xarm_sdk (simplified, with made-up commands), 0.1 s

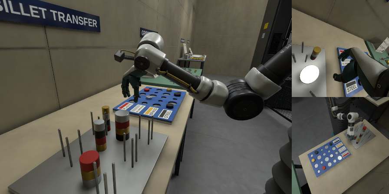R 508 -398 136, -1 -1 -100, 64 -77 0, 55, tips 15 12 124, 23 82 126, 6 82 126, -10 40 66, -21 39 59. Base. Camera 406 158 339, 7 -94 -34, -100 -8 3
arm.set_servo_cartesian([507.7, -398.4, 135.9, 180.0, 0.4, 40.0])
arm.set_gripper_position(490)
arm.move_thumb(15.3, 11.7, 124.2)
arm.move_index(23.3, 81.9, 125.6)
arm.move_middle(5.9, 82.2, 125.7)
arm.move_ring(-9.8, 40.2, 66.1)
arm.move_little(-21.2, 38.6, 59.3)
base.move(0.0, 0.0, 0.0)

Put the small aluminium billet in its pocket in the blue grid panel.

arm.set_servo_cartesian([532.5, -345.2, 142.1, 180.2, 0.0, 48.0])
arm.move_thumb(15.4, 11.5, 124.2)
arm.move_index(23.3, 81.7, 125.6)
arm.move_middle(5.9, 82.7, 125.7)
arm.move_ring(-9.9, 40.3, 65.6)
arm.move_little(-20.9, 38.7, 59.3)
base.move(-0.1, 0.1, 0.0)
